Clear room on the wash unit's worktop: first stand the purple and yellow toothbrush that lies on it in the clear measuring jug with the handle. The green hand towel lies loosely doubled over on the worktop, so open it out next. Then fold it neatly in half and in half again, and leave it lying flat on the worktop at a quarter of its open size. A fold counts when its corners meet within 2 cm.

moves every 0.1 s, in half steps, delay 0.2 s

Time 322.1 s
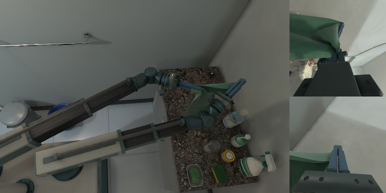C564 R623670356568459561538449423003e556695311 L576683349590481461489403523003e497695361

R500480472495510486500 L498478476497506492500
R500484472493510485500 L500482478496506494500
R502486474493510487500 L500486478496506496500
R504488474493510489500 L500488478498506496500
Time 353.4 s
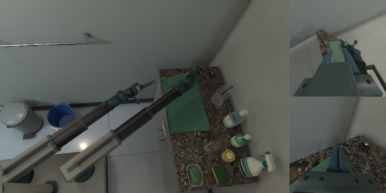C564 R620793456547541578586497450003e571766391 L532778414581518555533407481042e461766363

hold
hold
R500496500500500500515
R500498502498500502516
R500500504
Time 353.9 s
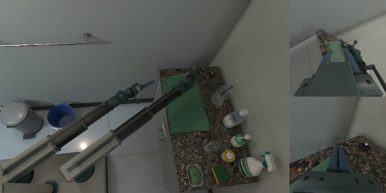C564 R620793456547541578586497450003e571766391 L532778414581517555533407481041e461766363

R500498504498500502521
R500496502
R498496500500500500504
R498494500
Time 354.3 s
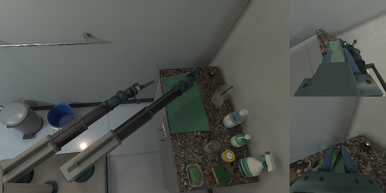C564 R621794457546543578586497450027e572766392 L532778414581517555533407481040e461766363

R500488500502500498500
R498474498508500495500
R496456496517500491503
R492442495521500488500
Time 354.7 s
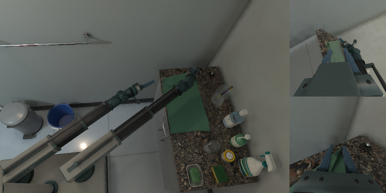C564 R621793458547541578586497450031e572766393 L532778414581517555533407481040e461766363

R490438493523500486500
R491450491519500489500
R493466489511500493500
R489480487506500496500
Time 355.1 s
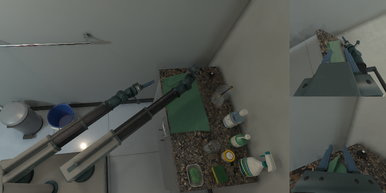C564 R619783457550525583586497449034e569766389 L531778414581517555533407481040e461766363

R488488479502500498503
R484492469
R481492460
R479492452502502500495
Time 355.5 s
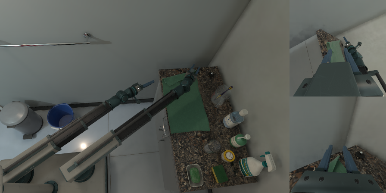C564 R618780453550521584586497449034e566766386 L532778414581517555533407481040e461766363

R480492446502502500493
R478494440500502500500
R479494436
R475494432
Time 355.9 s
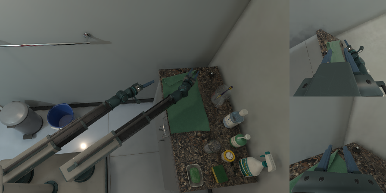C564 R613780443551520583586497448037e562766377 L532778414581517555533407481040e461766363

R473494426500502500496
R474494422
R474496424500502500500
R475496426
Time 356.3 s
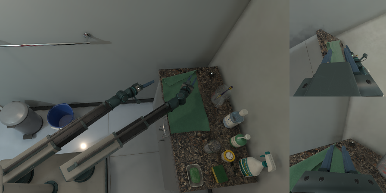C564 R608780427552520583585497447026e555766363 L532778414581517555533407481040e461766363

R477496426500502500496
R477496430
R477496432500502500500
R478494440
